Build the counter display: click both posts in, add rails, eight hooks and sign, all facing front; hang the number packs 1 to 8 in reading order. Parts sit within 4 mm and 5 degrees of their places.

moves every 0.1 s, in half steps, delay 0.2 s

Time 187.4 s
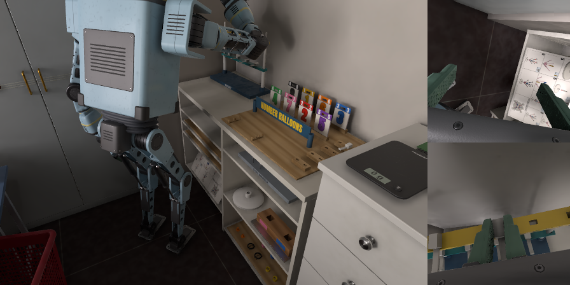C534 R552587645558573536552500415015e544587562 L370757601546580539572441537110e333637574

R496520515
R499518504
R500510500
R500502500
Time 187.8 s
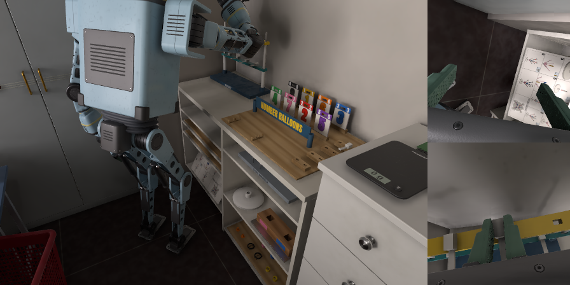C534 R550590651558572537553501415015e540586568 L370757601546580539572441537110e333637574

hold
hold
R500502500501500498500
R500506500501500496500
R500508500
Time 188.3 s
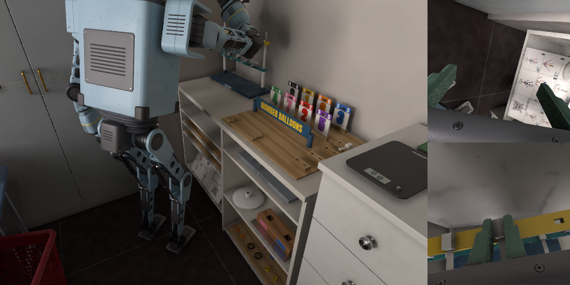C534 R550590652558572537553501415015e540587568 L370757601546580539572441537110e333637574

R500508500
hold
R499504498
R497506497
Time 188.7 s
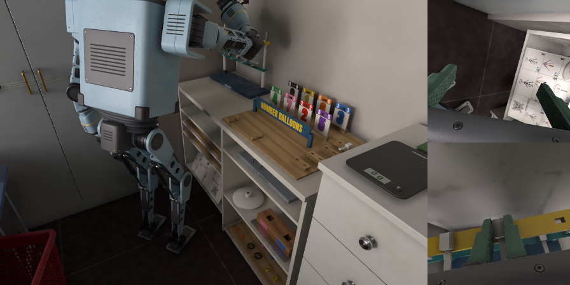C534 R550591652560571537553501415015e540588567 L370757601546580539572441537110e333637574

hold
R500506500
R500510500e505500495
R502514501
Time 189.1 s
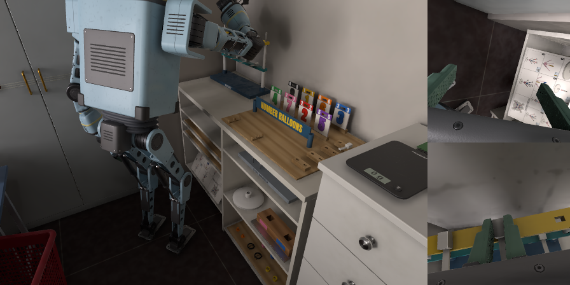C534 R549592651560571537553500415015e540589567 L371757601546580539572441537110e333637574

R501512502
R500508500
R500504500
hold
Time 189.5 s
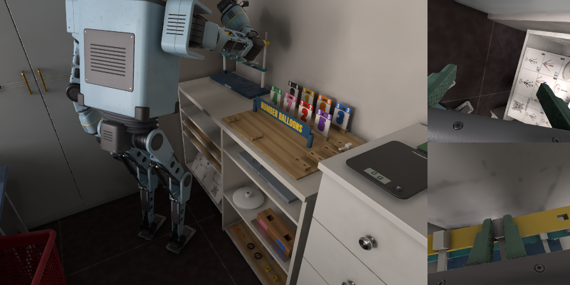C534 R550595651560571537553501415015e541589566 L371757601546580539572441537110e332637574

hold
R500504500499500502515
hold
hold
hold
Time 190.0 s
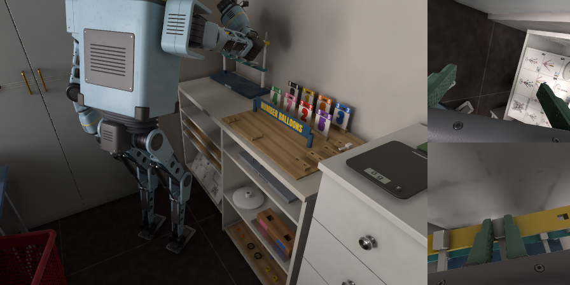C534 R549595651559571537553501415023e540589566 L370757601546580539572441537110e332637574

R498496499
R493490496
R486482490
R481478485
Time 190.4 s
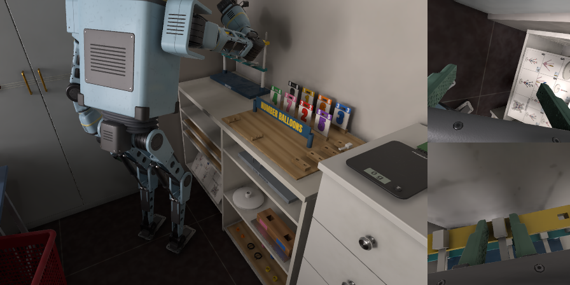C534 R549594651559572537553501415030e540589566 L371757601546580539572441537110e332637574

R482478481
R494488474
R512498462
R524506448
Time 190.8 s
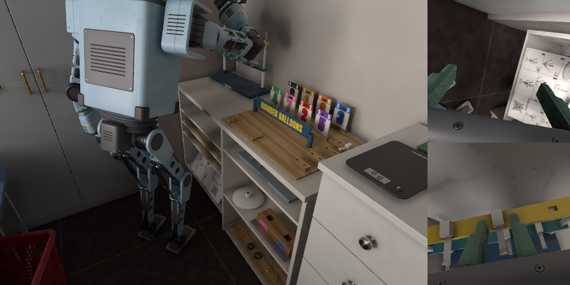C534 R546590648559571538553501415030e541589566 L370757601546580539572441537110e332637574

R531510436
R539514423500502500500e538512425
R544516412e542510412
R547518407e538508400
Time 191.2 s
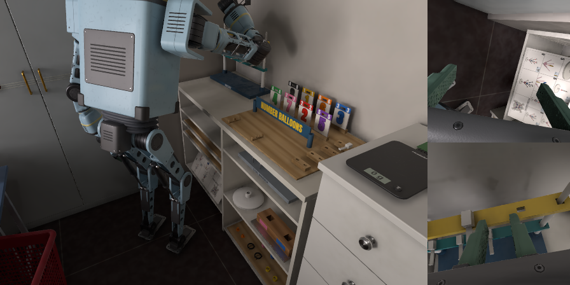C534 R551592635559571537553501415030e546591557 L370757601546580539572441537110e332637574

R549520407499502502500e534504395
R551520408
R551526408
R553528408500502500500
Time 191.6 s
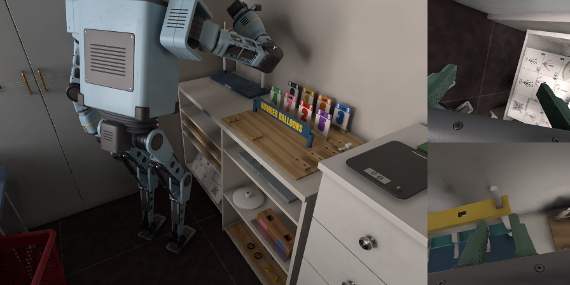C534 R563596612560571537552501414030e556593529 L371757601546580539572441537110e332637574

R555530409
R554534411500502500500
R553536415e498400373
R550536420
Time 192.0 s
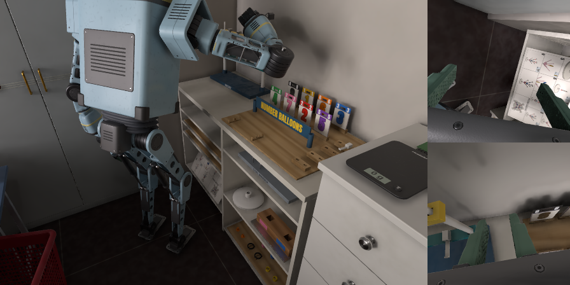C534 R575603592560571536551501414030e558584500 L371757601546580539572441537110e332637574

R546534425
R543534422e473348445
R541536414
R539536405500502500500
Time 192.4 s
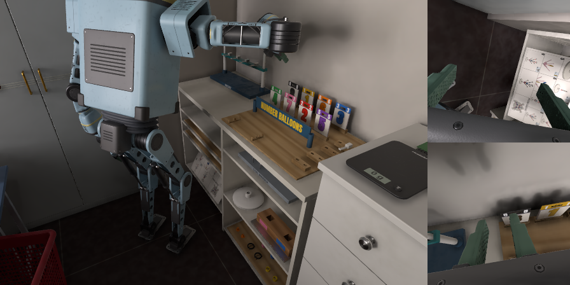C534 R585611575561571536550501414030e555553481 L370757601546580539572441537110e333637574

R532538401
R528532402
R524530401
R522530400
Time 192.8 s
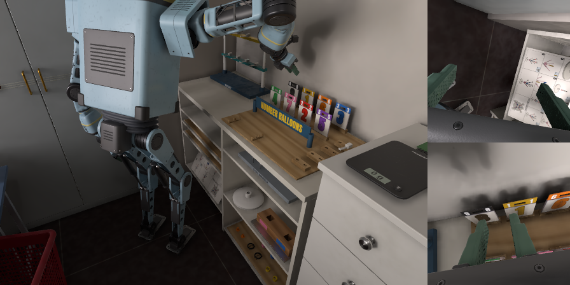C534 R592618554561571536549501413030e546534474 L371757601546580539572441537110e333637574

R520530400
R520530400
R520530400
R522532400500502500500
